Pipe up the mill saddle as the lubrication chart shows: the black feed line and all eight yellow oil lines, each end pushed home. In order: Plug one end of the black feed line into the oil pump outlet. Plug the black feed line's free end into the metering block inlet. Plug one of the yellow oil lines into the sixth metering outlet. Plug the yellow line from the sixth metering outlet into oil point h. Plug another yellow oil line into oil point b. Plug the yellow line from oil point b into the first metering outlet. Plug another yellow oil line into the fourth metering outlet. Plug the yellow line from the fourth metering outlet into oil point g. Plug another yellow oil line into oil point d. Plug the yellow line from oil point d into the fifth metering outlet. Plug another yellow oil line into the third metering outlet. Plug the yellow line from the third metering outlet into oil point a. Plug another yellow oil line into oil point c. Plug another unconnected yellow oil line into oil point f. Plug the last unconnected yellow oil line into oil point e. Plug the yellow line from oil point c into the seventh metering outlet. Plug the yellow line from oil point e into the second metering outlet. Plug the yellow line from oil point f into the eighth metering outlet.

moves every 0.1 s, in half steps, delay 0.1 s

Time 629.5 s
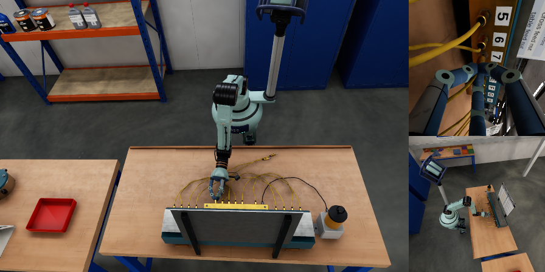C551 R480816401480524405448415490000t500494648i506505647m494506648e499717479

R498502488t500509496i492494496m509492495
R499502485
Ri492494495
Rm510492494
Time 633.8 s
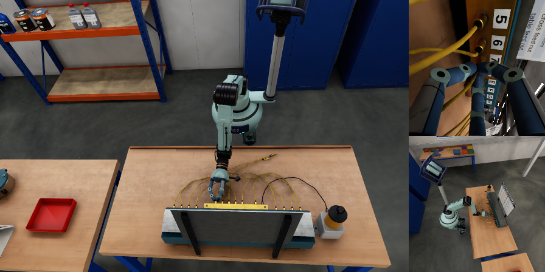C551 R480816400480524405448415490006t500489647i509505646m491507647e500716479

Rt500498500m497501500
hold
R501498502
R505488513
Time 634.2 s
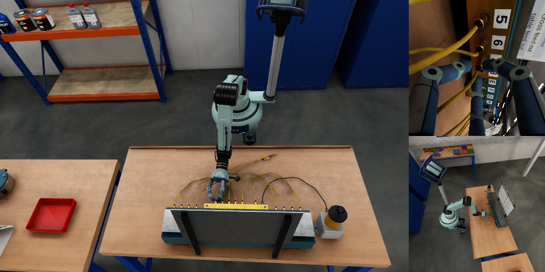C551 R480816400480524405448415490019t500483647i515509647m485509647e500716479

R511474524
R512458526
R508446523
R506438521
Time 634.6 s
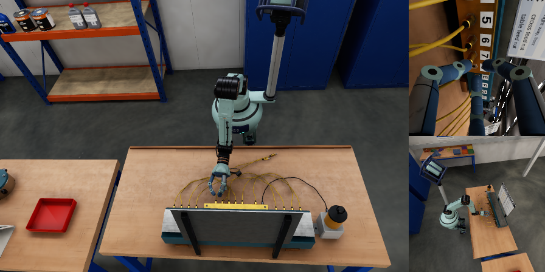C551 R482809405480524405448415490019t500483647i515509647m485509647e501711483

R505438519
R510458516503494497500
R517480511507488491500
R523490511512484485500
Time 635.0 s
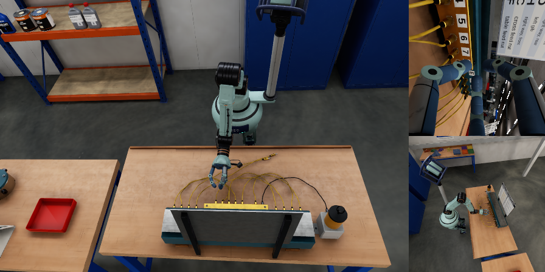C551 R484798409483526405447416487019t500483647i515509647m485509647e503700493

R530490512515478482500t500499500
R535488515516476479500
R537488514516476479500
R540488515518474479500
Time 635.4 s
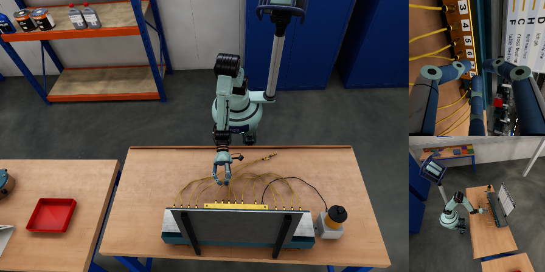C551 R492796411502537407439427470019t500482647i515509647m485509647e503694500

R538490518518474479500
R536490517516474479500
R535492515516474479500
R537494514518474479500
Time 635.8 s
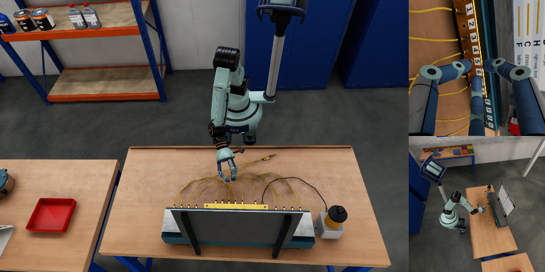C551 R500794415525545414437441450020t500482647i515509647m485509647e502690507

R540494515517474481500
R542500521514472486500
R543506525510468492500
R545510530506466498500
